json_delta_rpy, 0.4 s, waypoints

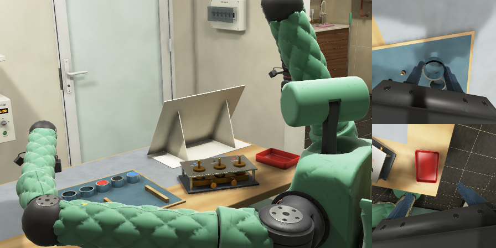R 399 -557 215, 0 0 -100, 9 -100 0, 110. L 912 218 49, 0 0 -100, 74 -68 0, 50. Camera -335 1214 737, 55 -79 -29, -83 -56 -3

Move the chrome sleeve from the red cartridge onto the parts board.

{"right": {"position": {"x": 0.1, "y": 0.0, "z": 0.1}, "rotation": {"roll": 0.1, "pitch": 0.0, "yaw": 0.0}}, "left": {"position": {"x": 0.3, "y": 0.0, "z": -22.9}, "rotation": {"roll": 0.2, "pitch": -0.1, "yaw": 0.0}, "grip": 0.37}}
